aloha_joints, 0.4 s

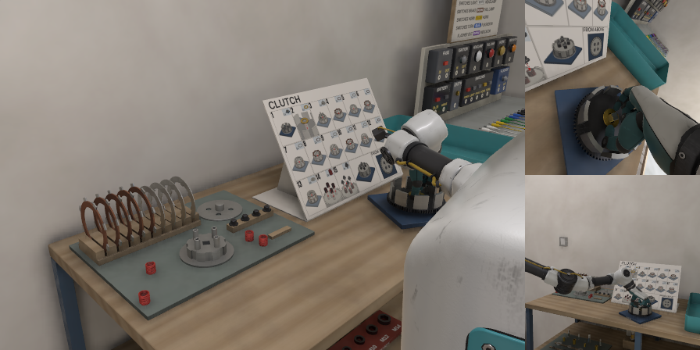R joints 29 59 48 22 -66 54, 362 -810 37, 1 0 -100, 12 -99 0, 19, tips 16 23 106, 17 70 108, 6 44 65, -10 42 57, -22 41 52. Torso joints 296. Base. Camera 31 244 512, 56 -74 -37, -80 -60 -1
[0.515, 1.036, 0.835, 0.390, -1.149, 0.942, 0.20, 0.016, 0.023, 0.106, 0.017, 0.070, 0.108, 0.006, 0.044, 0.065, -0.010, 0.042, 0.057, -0.022, 0.041, 0.052, 0.296, 0.000, 0.000, 0.000]

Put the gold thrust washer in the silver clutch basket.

[0.515, 1.036, 0.835, 0.390, -1.150, 0.942, 0.27, 0.016, 0.019, 0.107, 0.017, 0.075, 0.108, 0.006, 0.044, 0.065, -0.010, 0.041, 0.058, -0.021, 0.040, 0.052, 0.296, 0.000, 0.000, 0.000]
